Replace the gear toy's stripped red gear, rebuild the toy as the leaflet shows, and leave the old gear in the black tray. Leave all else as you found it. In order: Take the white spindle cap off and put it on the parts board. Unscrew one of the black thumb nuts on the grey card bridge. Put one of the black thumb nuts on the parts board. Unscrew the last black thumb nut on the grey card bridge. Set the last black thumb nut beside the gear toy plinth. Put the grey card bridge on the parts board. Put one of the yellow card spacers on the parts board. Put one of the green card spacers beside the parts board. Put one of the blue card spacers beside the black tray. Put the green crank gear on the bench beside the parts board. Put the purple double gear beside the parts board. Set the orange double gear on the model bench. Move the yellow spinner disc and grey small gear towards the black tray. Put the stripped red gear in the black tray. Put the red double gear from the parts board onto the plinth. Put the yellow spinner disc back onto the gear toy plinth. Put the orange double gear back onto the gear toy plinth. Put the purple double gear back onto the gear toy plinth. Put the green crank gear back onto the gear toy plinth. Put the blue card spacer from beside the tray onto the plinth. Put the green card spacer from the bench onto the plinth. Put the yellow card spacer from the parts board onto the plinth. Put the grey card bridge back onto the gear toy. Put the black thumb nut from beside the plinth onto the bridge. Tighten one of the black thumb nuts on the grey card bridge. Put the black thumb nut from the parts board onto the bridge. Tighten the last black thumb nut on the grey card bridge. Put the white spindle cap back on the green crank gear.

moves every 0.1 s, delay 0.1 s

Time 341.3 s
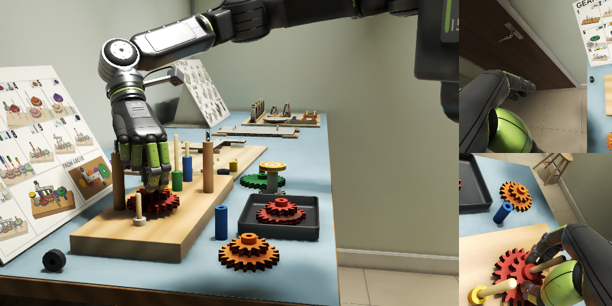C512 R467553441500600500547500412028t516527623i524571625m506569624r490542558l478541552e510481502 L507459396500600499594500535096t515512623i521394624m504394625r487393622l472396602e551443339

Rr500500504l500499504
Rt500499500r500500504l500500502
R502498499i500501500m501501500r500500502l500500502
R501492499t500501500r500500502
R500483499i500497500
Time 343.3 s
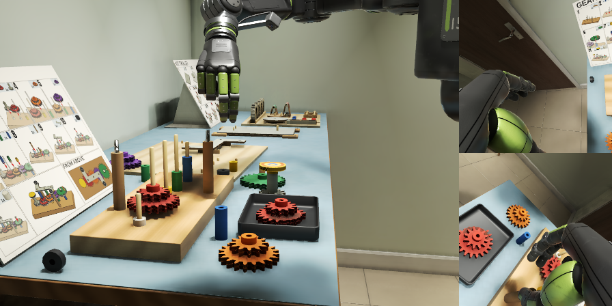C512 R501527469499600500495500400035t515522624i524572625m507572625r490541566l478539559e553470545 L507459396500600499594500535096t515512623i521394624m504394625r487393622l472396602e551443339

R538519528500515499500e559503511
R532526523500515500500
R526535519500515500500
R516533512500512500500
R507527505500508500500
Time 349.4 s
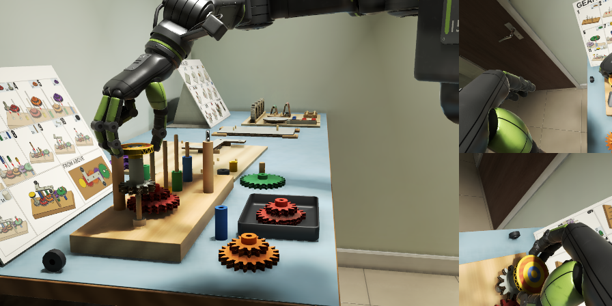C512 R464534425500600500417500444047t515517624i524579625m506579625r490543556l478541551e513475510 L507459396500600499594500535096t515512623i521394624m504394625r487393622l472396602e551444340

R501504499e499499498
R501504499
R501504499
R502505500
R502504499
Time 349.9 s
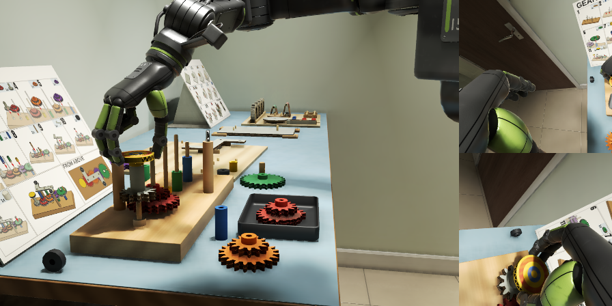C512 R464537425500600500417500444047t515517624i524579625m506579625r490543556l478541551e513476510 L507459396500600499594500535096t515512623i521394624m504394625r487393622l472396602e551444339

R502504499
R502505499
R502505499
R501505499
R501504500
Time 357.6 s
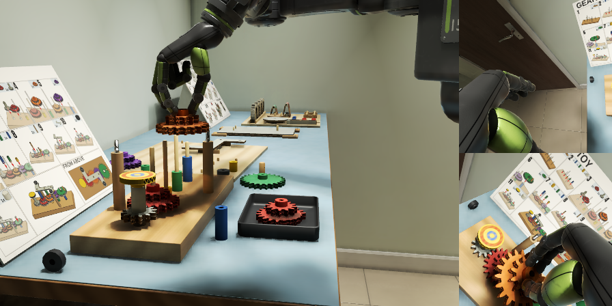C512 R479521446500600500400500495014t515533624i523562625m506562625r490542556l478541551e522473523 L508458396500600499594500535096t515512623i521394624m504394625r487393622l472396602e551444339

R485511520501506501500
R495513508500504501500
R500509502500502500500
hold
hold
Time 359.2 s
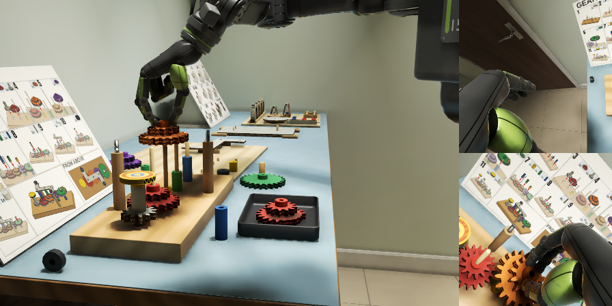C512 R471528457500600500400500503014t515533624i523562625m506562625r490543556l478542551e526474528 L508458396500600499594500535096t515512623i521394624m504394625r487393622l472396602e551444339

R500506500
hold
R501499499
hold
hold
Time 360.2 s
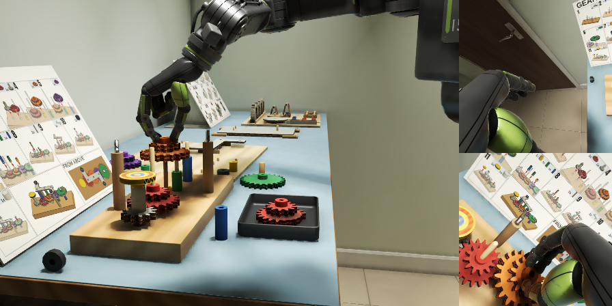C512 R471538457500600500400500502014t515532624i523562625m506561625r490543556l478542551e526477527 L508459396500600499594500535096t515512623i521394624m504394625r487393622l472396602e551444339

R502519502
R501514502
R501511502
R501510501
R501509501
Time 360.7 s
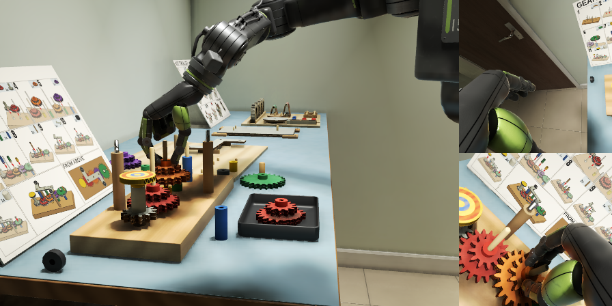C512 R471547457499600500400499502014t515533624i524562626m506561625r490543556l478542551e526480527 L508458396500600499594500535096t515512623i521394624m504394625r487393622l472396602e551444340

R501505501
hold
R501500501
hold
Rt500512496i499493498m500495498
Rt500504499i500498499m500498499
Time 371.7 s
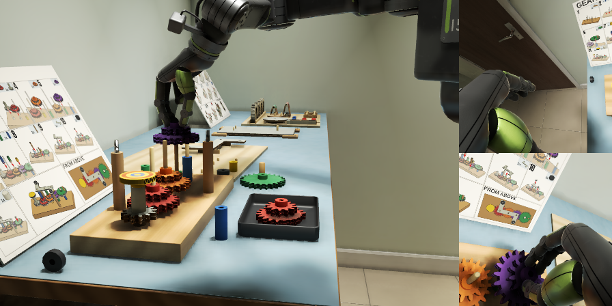C512 R475531473500600500421500562014t515532624i524562625m506560625r490543556l478542551e526475527 L508458396500600499594500535096t515512623i521394624m504394625r487393622l472396602e551444339

R502519500
R502520500t501511497i499492497m500495498e498503497
R502517499t501513496i498491497
R502512499t501514496i498490497m500494498
R501509499
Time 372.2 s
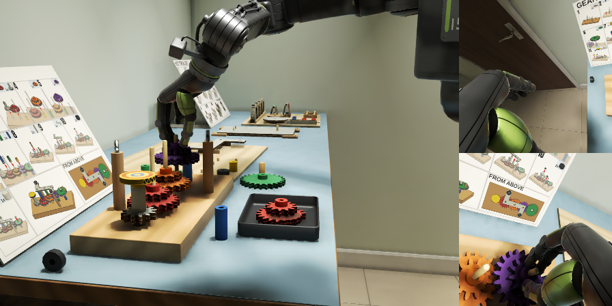C512 R475542473500600500421500562014t515532624i524562625m506560625r490543556l478542551e526477526 L507459396500600499594500535096t515512623i521394624m504394625r487393622l472396602e551444339

R501508499
R500507499t500512496i499492497m500496498
R500510498t501513496i499491497m500495498
Rt501514496
R501510499t503515495i499493498m500494497
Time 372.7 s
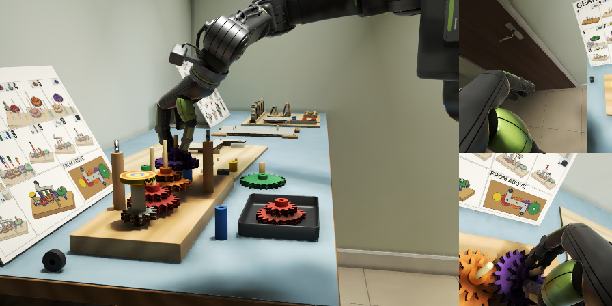C512 R475543473499600499422500562014t514532623i524562625m506560625r490543556l478542551e525478526 L508458396500600499594500535096t515512623i521394624m504394625r487393622l472396602e551444339

hold
hold
R502505499
R503500499
R502497499501499499500
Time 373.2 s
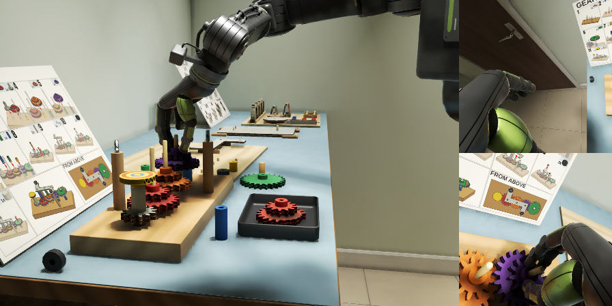C512 R475543473500600499422500562014t515532623i524562625m506560624r490543556l478542551e525478526 L508459396500600499594500535096t515512623i521394624m504394625r487393622l472396602e551444340

R502495499501497500500
R503495499501495501500
R503496499500495501500t501510498i499494499m500496499
R502498499500497500500t500510498
Ri499493498
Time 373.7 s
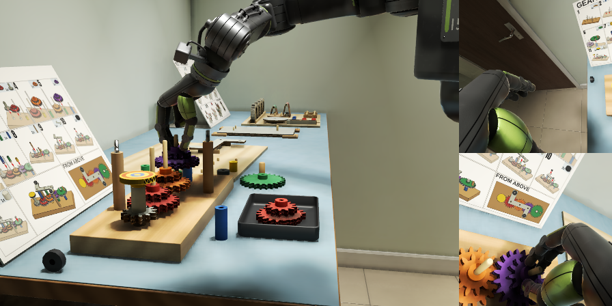C512 R475542473500600500418500557014t515533624i524563626m506560625r490543556l478542551e527477527 L508458396500600499594500535096t515512623i521394624m504394625r487393622l472396602e551444339

Rt500509497
hold
hold
R502500499
R502502499500499500500
R502504499t500511497m500495498
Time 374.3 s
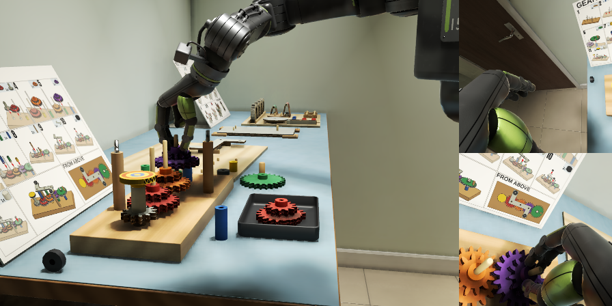C512 R475542473500600500418500557014t515532624i524563625m506560625r490543556l478542551e527477527 L507458396500600499594500535096t515512623i521394624m504394625r487393622l472396602e551444339

R501505500t501512496i498492497m500494497
R501505500t501514496m500493497
R501504500t501512497i498493498m500495498
R501502500t500510497i499494498m500496498
hold
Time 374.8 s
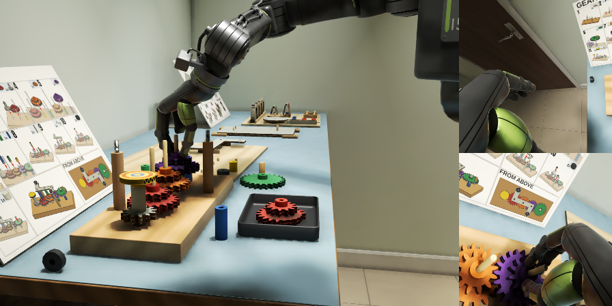C512 R475545473500600500417500556014t515532624i524562625m506560625r490543556l478542551e526478527 L508458396500600499594500535096t515512623i521394624m504394625r487393622l472396602e551444339

hold
Rt500505498i499497499m500498499
Rt501500500i499500500m500500501
Rt500498500i500502500m500502500
Rt500496500i500504500m500504500
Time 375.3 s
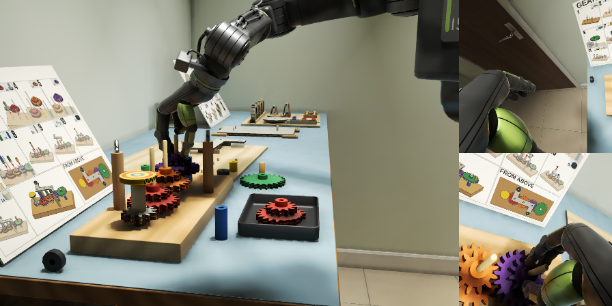C512 R475545473500600500417500556016t515531624i523563625m506560625r490543556l478542551e527478527 L508458396500600499594500535096t515512623i521394624m504394625r487393622l472396602e551444339

Rt500494500i500507500m500508500r500499502l500499501
Rt500494500m500507500r500497503l500498504
Rt501494501r500499505l500499503
Rr500499503l501499505
Rt500499500r500500502
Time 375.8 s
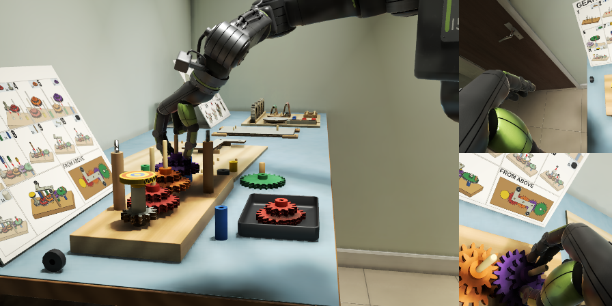C512 R475545473500600500417500556032t515523624i523570625m506569625r490541561l478540555e527478527 L508458396500600499594500535096t515512623i521394624m504394625r487393622l472396602e551444339

Rr500500502l501499504
R502494500t500501500r500500502l500500502
R502485501t500501500i500499500r500499504l500500502
R501475500t501506499i500498500m500498500l500500501
R501467499t500501500i500499500m501500500
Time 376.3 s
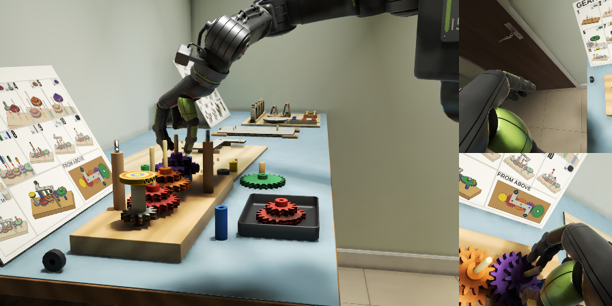C512 R475541473500600500417500556031t515524624i523570625m506569625r490540565l478539559e527478528 L507459396500600499594500535096t515512623i521394624m504394625r487393622l472396602e551444339

R506467503500499500500t500505499i500499500m500498500l501500499
R515474510500497500500t500498501m500501501l501500500
R524487520500495500500
R533502529500494500500
R538512533500493500500t500499500m500501500
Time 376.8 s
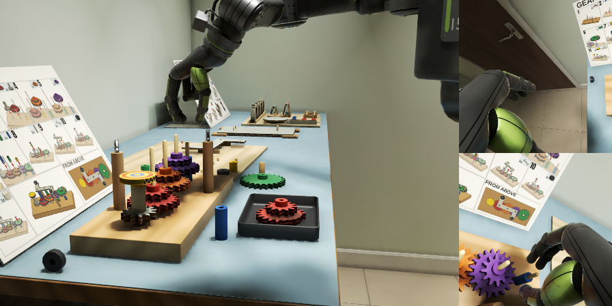C512 R482530480500600500414500551029t515525625i523569625m506569626r490540566l479539559e534473535 L507459396500600500594500535096t515512623i521394624m504394625r487393622l472396602e551444339

R538517533500492500500
R537520532500492500500e553489523
R537522531500493500500e554488518
R537523530500493500500e554487513
R536524531500493500500
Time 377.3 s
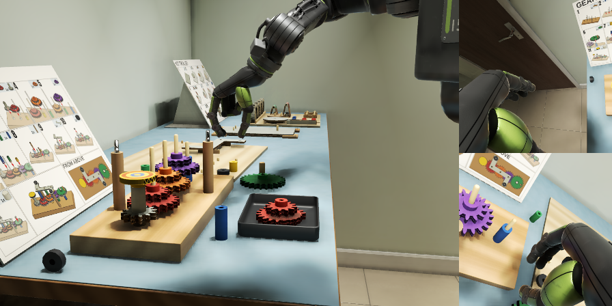C512 R504542499499600500407499537030t515525624i523569625m506570626r490540566l479539560e569466549 L508458396500600499594500535096t515512623i521394624m504394625r487393622l472396602e551444339

R534527530500494500500
R530529527500494500500
R524528520500495500500
R516524512500497500500
R508515505
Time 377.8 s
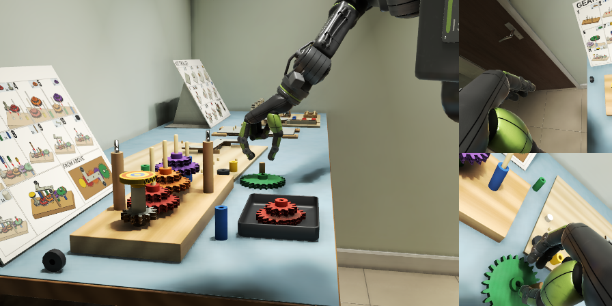C512 R518556511500600500404499528030t515524624i523569625m506570626r490540566l479539560e583461550 L508458396500600499594500535096t515512623i521394624m504394625r487393622l472396602e551444339

R503506501
R501500500500500500500
hold
hold
R500506498
R500513497
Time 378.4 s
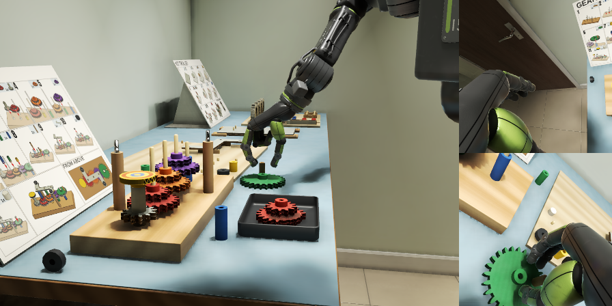C512 R519559512500600500404500528030t515524624i523569625m506570626r490540566l479539560e582461550 L508458396500600499594500535096t515512623i521394624m504394625r487393622l472396602e551444339

R500514497
R501512498
R501506499
hold
hold
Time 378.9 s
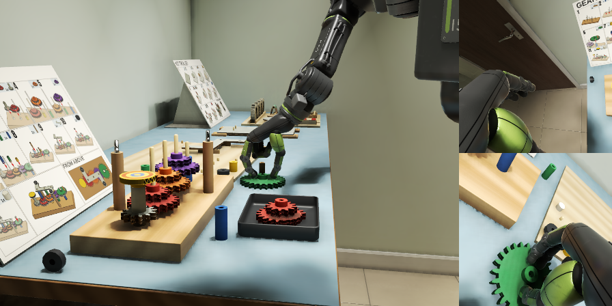C512 R519566511500600500404500528030t515524624i523569625m506569625r490540566l479539560e576465550 L507459396500600499594500535096t515512623i521394624m504394625r487393622l472396602e551444339

R501500499t500511500i500490500m500489500
R501500498t500506499i500499500m500497499
Rt501515497i499495499m500494498r500500498l500500498
Rt502517495i499494498m500493497r500500497l500500497
Rr500500497
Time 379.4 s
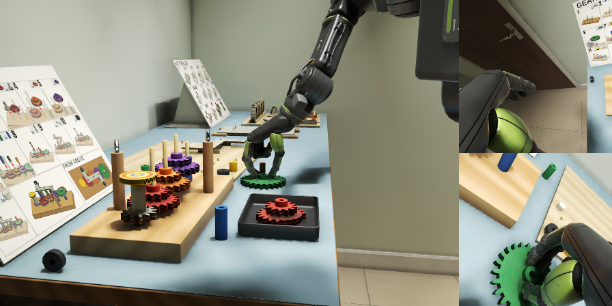C512 R519566511500600500404500528018t515532624i523565625m506564625r490540565l479539559e576465550 L508458396500600499594500535096t515512623i521394624m504394625r487393622l472396602e551444339

Ri500493498m500493497r500500497l501500497
Rt501514495i499493498m500492497r500500497
Rr500500497l501501498
R501496499r500500497l500500498
R501490498
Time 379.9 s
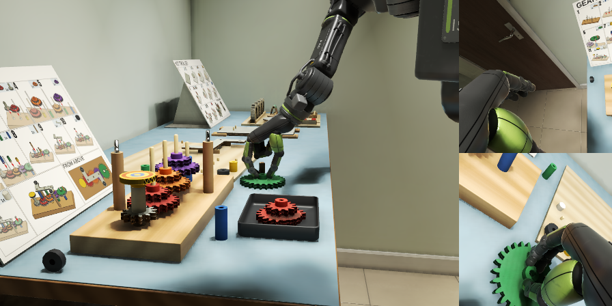C512 R519566511500600500404500528015t515533623i523563625m506563625r490540560l479539555e576465550 L508458396500600499594500535096t515512623i521394624m504394625r487393622l472396602e551444339

R500480497t501514496r500501498l500500498
R497470497
R491462495
R484459491r499501499l500501499
R476462486
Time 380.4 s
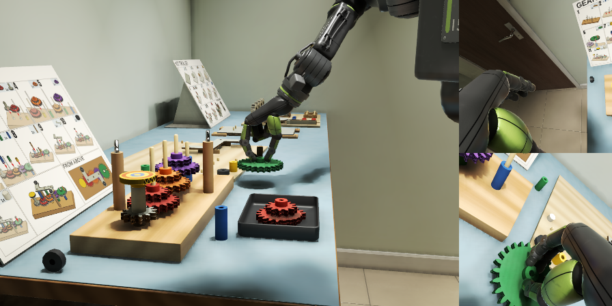C512 R517554510500600500404500528015t516533624i523563625m506563625r491540558l479540552e582460550 L508458396500600499594500535096t515512623i521394624m504394625r487393622l472396602e551444339

R470467483500501500500
R466471481500502500500r500502499l500501499
R464474480500504500500
R462478480500507500500
R461483479500509500500
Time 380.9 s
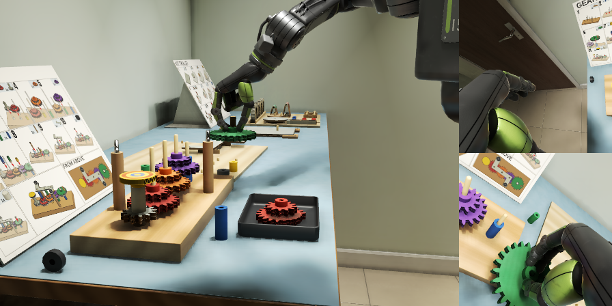C512 R500537501500600500405500531015t516533624i523563625m506563625r490543556l478541551e571463550 L507459396500600499594500535096t515512623i521394624m504394625r487393622l472396602e551444339

R461490479500512500500
R462495479500515501500
R472502483500514501500
R486510491501508501500
R496511497501503501500t500511497i499495499m499494498
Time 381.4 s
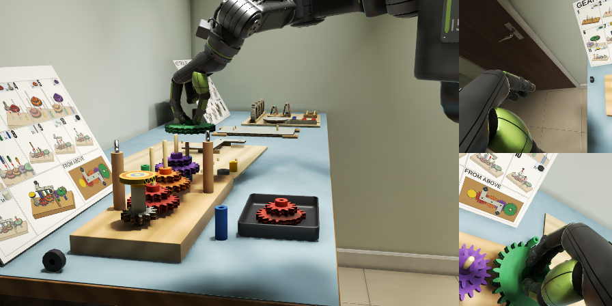C512 R479533491500600499415501552014t516533624i523563625m506563625r490543556l478541551e545473541 L507459396500600499594500535096t515512623i521394624m504394625r487393622l472396602e551444339

Rt500509497i500496499m500495498
hold
R501499500500500500500
R501499499
hold
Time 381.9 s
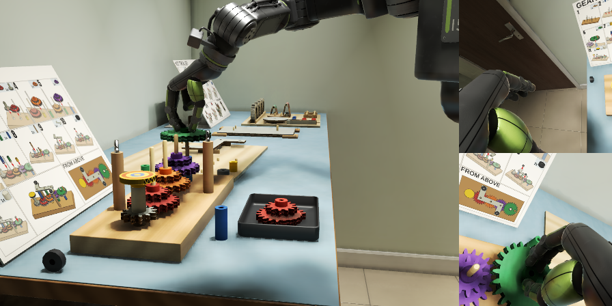C512 R478536490500600500416500554015t515533624i524563625m507563625r490543556l478541551e542474540 L508458396500600499594500535096t515512623i521394624m504394625r487393622l472396602e551444339

R502500498500501500500
R503502498500502500500
R503503499
R503503499
R502503499
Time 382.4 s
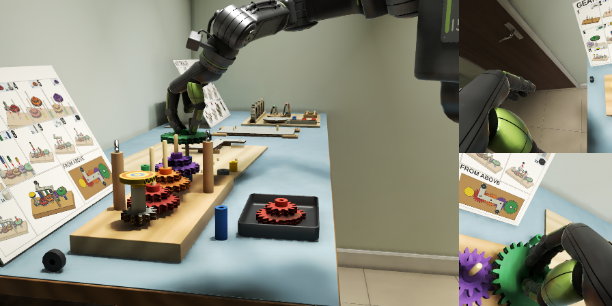C512 R478537490500600500417500556015t515533624i524563625m507563625r490543556l478541551e541475539 L508459396500600499594500535096t515512623i521394624m504394625r487393622l472396602e551444339

R502504499
R503504500
R503504500
R502504499
R502505499
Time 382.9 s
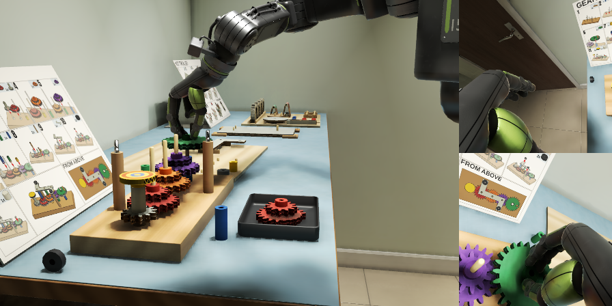C512 R479540490500600500417500556015t515533624i524563625m507563625r490543556l478541551e541475539 L507459396500600499594500535096t515512623i521394624m504394625r487393622l472396602e551444339

R502505500
R501504500
R501503499t501510497i498494499m499493498
R501503499t501509498i499495499m499494498
R502504499
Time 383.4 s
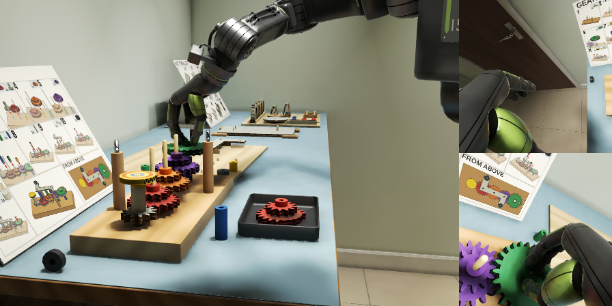C512 R479543490500600500417500556015t515533624i524563625m506563625r490543556l478541551e541476539 L508459396500600499594500535096t515512623i521394624m504394625r487393622l472396602e551444339

R502504500
R502504500
R501503500t501510497
hold
Rt501511496i499495498
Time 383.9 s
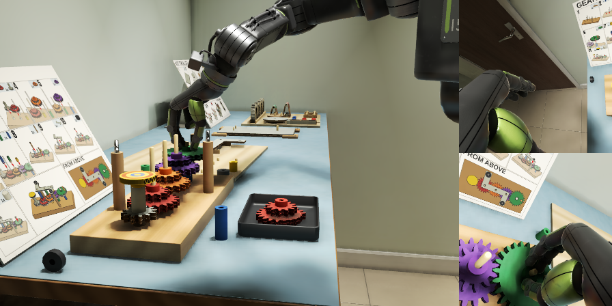C512 R479545490500600500417500556015t516533624i524563625m506562625r490543556l478541551e541476539 L508458396500600499594500535096t515512623i521394624m504394625r487393622l472396602e551444339

Rt501512496i498494498m500493497
Rt501514495i498493498
Rt500507498i499496499m500496499
R502499499t500500501i501500500m500500501
Rt500498500i501502500m500502500
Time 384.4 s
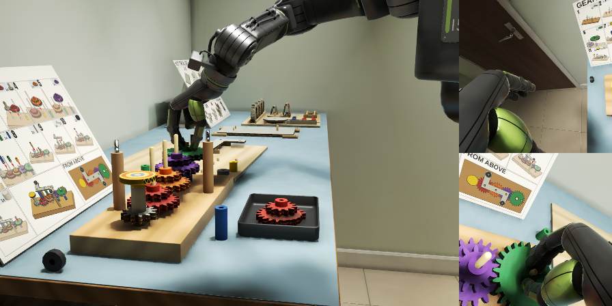C512 R479545490500600500417500556015t516533624i523563625m506562625r490543556l478541551e541476539 L508459396500600499594500535096t515512623i521394624m504394625r487393622l472396602e551444339

Rt500496500i500504500m500504500
Rt500492500i500507500m500507500r500499502l500499501
Rt500490500i500507500m500507500r500497503l501498505
Rt500491500i500507500m501506500r500498506l500499504
Rt499493500m501504500r500499504l500499503
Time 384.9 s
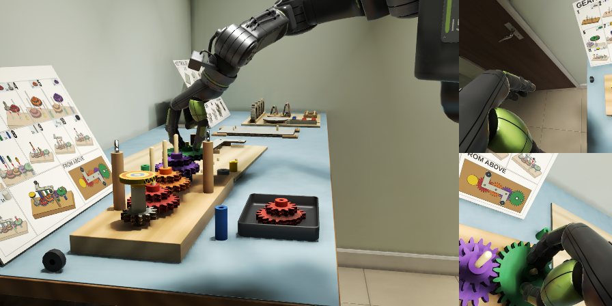C512 R479545490500600500417500556029t516526624i524570625m506569625r490541558l478540553e541476539 L508458396500600499594500535096t515512623i521394624m504394625r487393622l472396602e551444339

Rm501503500l500499504
Rt500502500m499500500r500500504l501499504
R501494500t501511499i499496500m499496499r500500502l501500502
R501486500t501518497i499493499m500492498r500501498l501501498
R502477500500497500500t501516496i499492499m500493498r500500497
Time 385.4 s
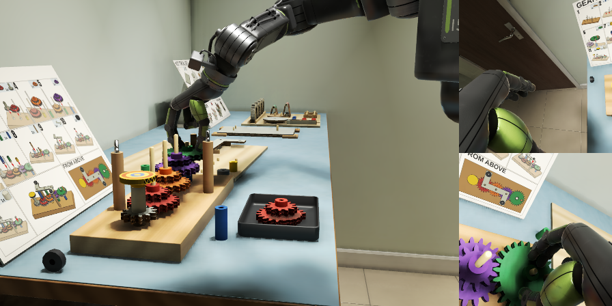C512 R479545490500600500417500556033t515524624i524573625m506571625r490540564l479539559e541476539 L507459396500600499594500535096t515512623i521394624m504394625r487393622l472396602e551444339

R502471499500492500500t499493502i501500501m500502502r500500502l500500502
R504471496500481500500t499487503i501503501r500499503l500499502
R506475490500466500500r500500502l500500502
R508480482500456501500m500501500r500500502l500500501
R509485475500452501500
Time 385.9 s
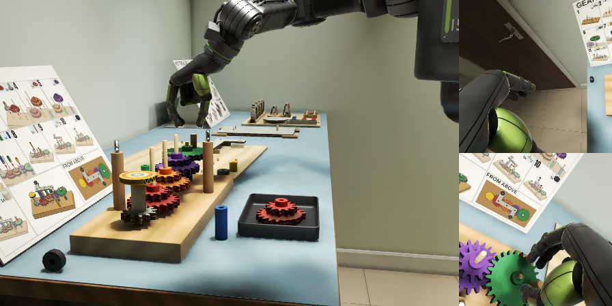C512 R480532488501600500404500529030t515525624i524570625m506570626r490540564l479539559e549471543 L508458396500600499594500535096t515512623i521394624m504394625r487393622l472396602e551444339

R509489468499452500500
R510493462499452500500
R511496457499452500500
R513499454500452500500
R513502452500452500500e468509484 Le500500500
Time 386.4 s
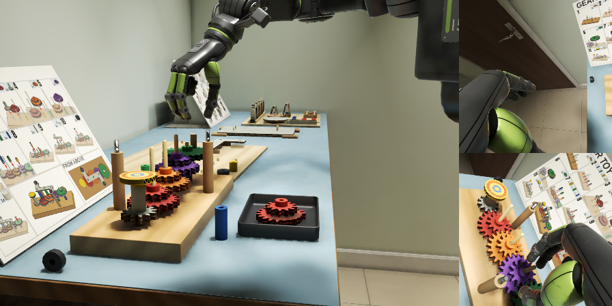C512 R485527467500600500424500435032t515523624i524570625m506570625r490540566l479539560e548471543 L507459396500600499594500535096t515512623i521394624m504394625r487393622l472396602e551444339

R514507451499452500500
R513511451499452500500
R514516453500452500500
R512518457500452500500
R512522462500453500500
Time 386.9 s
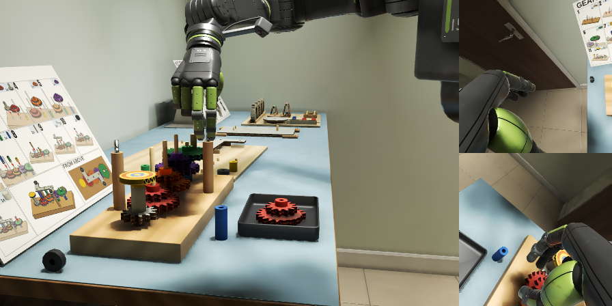C512 R491532443500600500496500400032t515523624i524570625m506570625r490540566l479539560e530477530 L507459396500600499594500535096t515512623i521394624m504394625r487393622l472396602e551444339

R510527469499453501500
R508530477499452501500e472518451
R505529486500459500500
R503526493500471500500
R502519498500483501500
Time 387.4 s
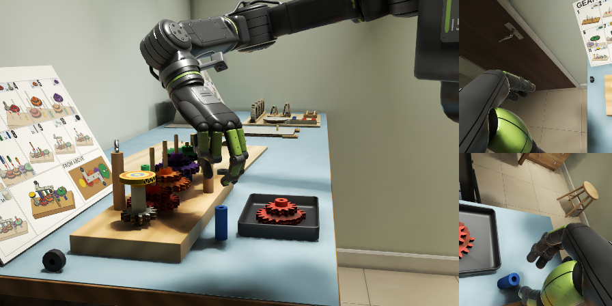C512 R496549428501600500577499436032t515523624i524570625m506570625r490540566l479539560e512489502 L507459396500600499594500535096t515512623i521394624m504394625r487393622l472396602e551444339

R502508500500493501500
hold
R501499500
hold
R501502500
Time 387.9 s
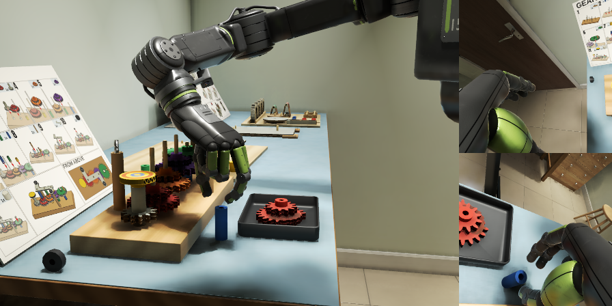C512 R496553428500600499583500444032t515523624i524570625m506570625r490540566l479539560e511490501 L508458396500600499594500535096t515512623i521394624m504394625r487393622l472396602e551444340

R501508501
R501514501
R502517500
R502516500
R502512501
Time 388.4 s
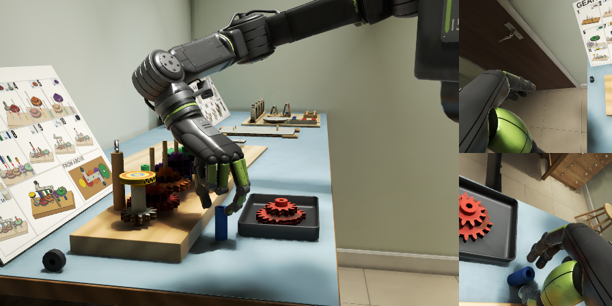C512 R496559429500600500583500444032t515523624i524570625m506570625r490540566l479539560e512494500 L507459396500600499594500535096t515512623i521394624m504394625r487393622l472396602e551444339

R502507500
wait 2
R501499500
hold
Rt500511500i500489500m500489500
Rt500504499i500499500m500498499
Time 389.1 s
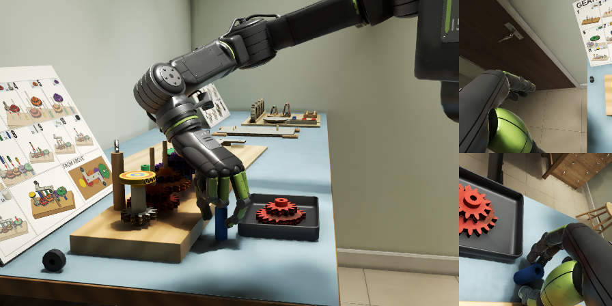C512 R496563429500600499583500444031t515524624i524570625m506570625r490540566l479539560e512495500 L508458396500600499594500535096t515512623i521394624m504394625r487393622l472396602e551444339

Rt500504500i500497500m500497500
Rt500503500i500495500m500495500
Rt500503500i500495500m500496500
Rt500504500i500495500m500495500
Ri499498499m500499499
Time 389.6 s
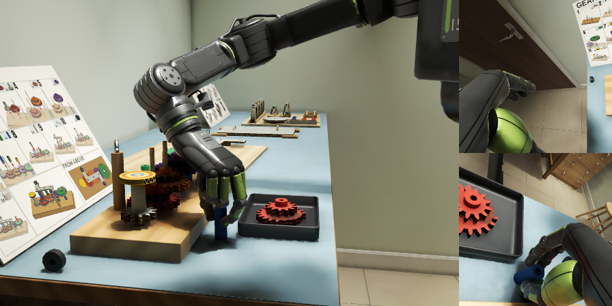C512 R496563429500600500583500444016t515531624i524562626m506561625r490540566l479539560e512495500 L508459396500600499594500535096t515512623i521394624m504394625r487393622l472396602e551444339

Rt501508498i499496499m500497499r500500498l500500498
Rt501513496i499494498m500495498r500500497l501500497
Rt501513496m500494498r500500497
Rt501513496i498492498m500492497r500500497l501501497
Rr500500497
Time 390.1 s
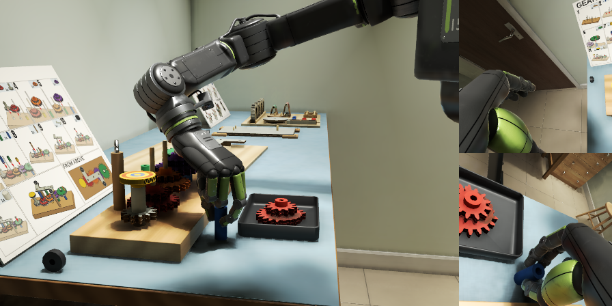C512 R496563429500600500583500444012t515533624i524561625m506560625r490540563l479539557e512495500 L508459396500600499594500535096t515512623i521394624m504394625r487393622l472396602e551444339

R502498499r500500497l500500498
Rr500500497l500500498
R501494500
R500488501i499492497r500501497l500501498
R500478501
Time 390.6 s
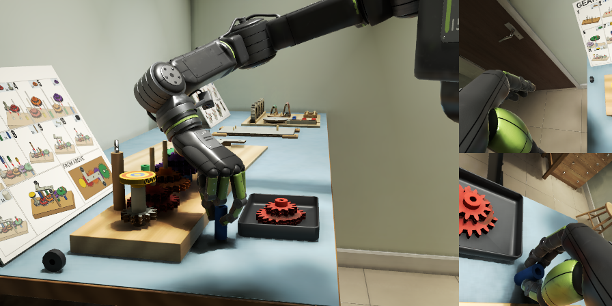C512 R496561429500600500583500444012t515533624i523561626m506560625r490540559l479540553e512494500 L507459396500600499594500535096t515512623i521394624m504394625r487393622l472396602e551444339

R500469501e497484505
R495462503t501514496i499493498r499501499l500501499
R486458505
R478458507
R474460509r500502499
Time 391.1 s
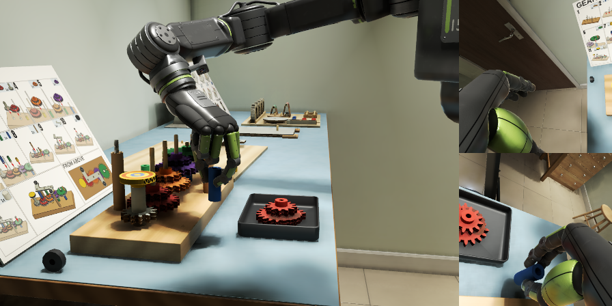C512 R491542431500600499583500444012t515533624i524560626m506560625r490541557l478541551e510485502 L508458396500600499594500535096t515512623i521394624m504394625r487393622l472396602e551444339

R471462511
R469465513
R469470514e493483486
R470475513
R476488510
